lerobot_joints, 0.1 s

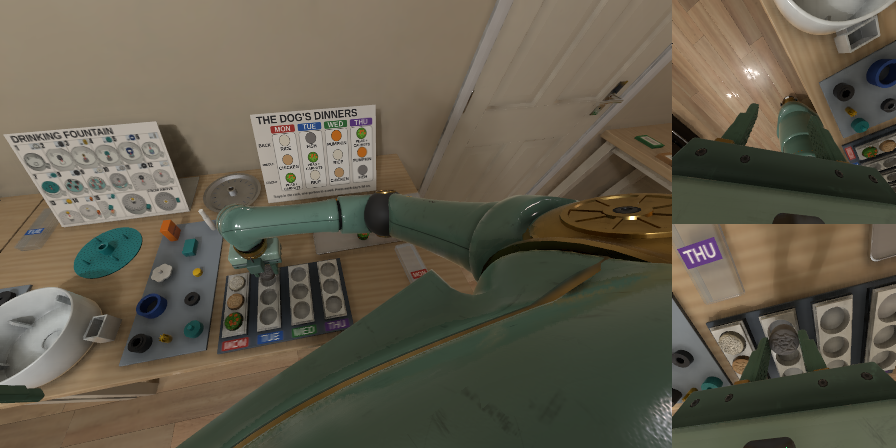R joints 52 11 -73 84 87 -112 125, 415 -21 73, -1 0 -100, -39 -92 0, 39. L joints 103 81 -125 112 -121 79 -146, 349 433 160, 0 0 -100, 40 -91 0, 69. Torso joints 458. Base. Camera 94 -39 637, 50 -32 -80, -54 -84 0
{"right_j1.pos": 51.8, "right_j2.pos": 11.5, "right_j3.pos": -73.0, "right_j4.pos": 84.0, "right_j5.pos": 86.5, "right_j6.pos": -111.8, "right_j7.pos": 125.4, "right_grip.pos": 36, "left_j1.pos": 103.1, "left_j2.pos": 81.3, "left_j3.pos": -124.8, "left_j4.pos": 112.1, "left_j5.pos": -120.6, "left_j6.pos": 78.8, "left_j7.pos": -146.5, "left_grip.pos": 63, "t1.pos": 458.4, "forward.pos": 0.0, "left.pos": 0.0, "turn_left.pos": 0.0}

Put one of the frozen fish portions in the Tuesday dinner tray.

{"right_j1.pos": 51.3, "right_j2.pos": 10.5, "right_j3.pos": -73.3, "right_j4.pos": 82.8, "right_j5.pos": 85.3, "right_j6.pos": -110.8, "right_j7.pos": 124.8, "right_grip.pos": 32, "left_j1.pos": 103.1, "left_j2.pos": 81.4, "left_j3.pos": -124.8, "left_j4.pos": 112.1, "left_j5.pos": -120.6, "left_j6.pos": 78.7, "left_j7.pos": -146.5, "left_grip.pos": 63, "t1.pos": 458.4, "forward.pos": 0.0, "left.pos": 0.0, "turn_left.pos": 0.0}
